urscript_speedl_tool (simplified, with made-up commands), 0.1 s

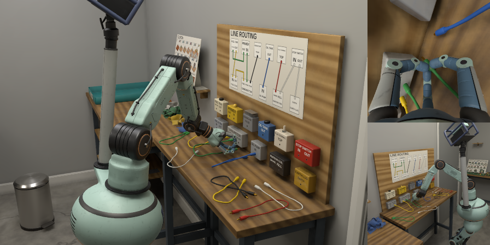R 230 687 1765, 81 59 5, -58 81 -3, 7, tips 0 -8 128, 13 3 132, -12 3 132. Base. Camera 714, -1 29 96, 100 2 0

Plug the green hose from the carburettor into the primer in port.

speedl(in_tool([-0.001, -0.037, -0.025, -0.14, -0.01, 0.01]), a=5)
rq_move(255)
set_thumb([0.000, -0.006, 0.014])
set_index([0.000, 0.000, 0.000])
set_middle([0.000, 0.000, 0.000])
set_base([0.000, 0.000, 0.00])
